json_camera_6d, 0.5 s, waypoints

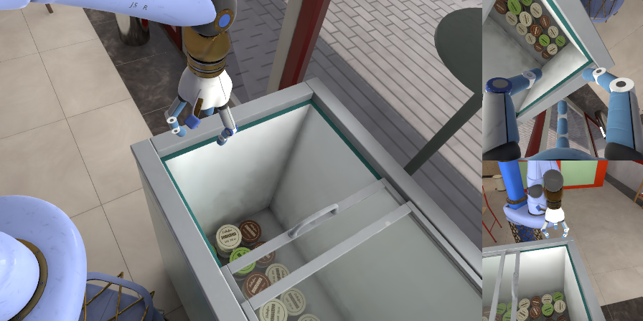R -72 -67 660, -12 55 83, -76 -59 28, 71, tips 0 -45 146, 37 21 146, -37 21 146. Camera 1548, 11 -55 -83
{"arm": {"position": [-0.072, -0.067, 0.660], "rotation": [-0.638, 0.596, -0.489, -0.761, -0.585, 0.280], "gripper": 0.071, "thumb": [0.000, -0.045, 0.146], "index": [0.037, 0.021, 0.146], "middle": [-0.037, 0.021, 0.146]}}

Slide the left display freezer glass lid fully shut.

{"arm": {"position": [0.112, 0.020, 0.628], "rotation": [-0.856, 0.374, -0.358, -0.506, -0.749, 0.428], "gripper": 0.074, "thumb": [0.000, -0.045, 0.146], "index": [0.039, 0.023, 0.146], "middle": [-0.039, 0.023, 0.146]}}
